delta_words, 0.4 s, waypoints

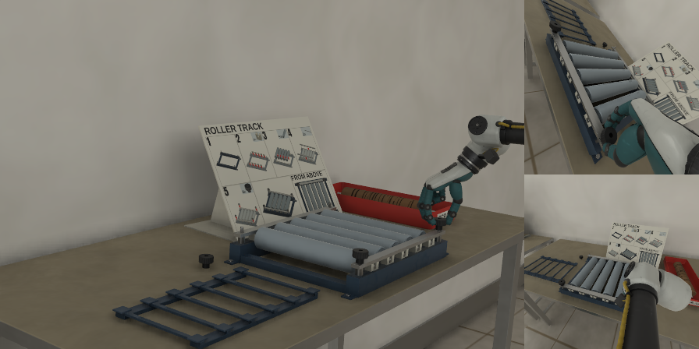R 436 439 1791, 0 100 0, -100 0 8, 22, tips 11 27 124, 24 62 124, 12 66 125, -10 43 56, -22 42 51. Base. Camera 532, 1 19 98, 100 -5 0

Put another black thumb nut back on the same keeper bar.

R right 2 down 2 away 2 cw 29 close 15t511540482i496482493m493475488r500500500l501500500 B500500500
